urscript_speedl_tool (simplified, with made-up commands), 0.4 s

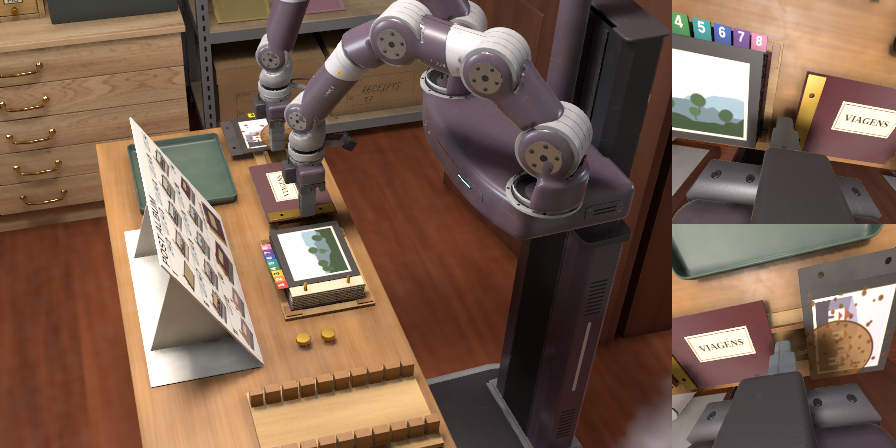R -106 1213 1765, 0 100 0, -27 0 96, 0. L -37 1215 1545, 0 100 0, -27 1 96, 0. Base. Camera 2129, 1 63 78, 100 -2 0

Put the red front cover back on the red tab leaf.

right: speedl(in_tool([-0.005, 0.004, 0.056, 0.02, 0.02, -0.02]), a=5)
right: rq_move(255)
left: speedl(in_tool([0.008, 0.002, 0.046, 0.00, 0.00, -0.02]), a=5)
left: rq_move(246)
set_base([0.000, 0.000, 0.000])
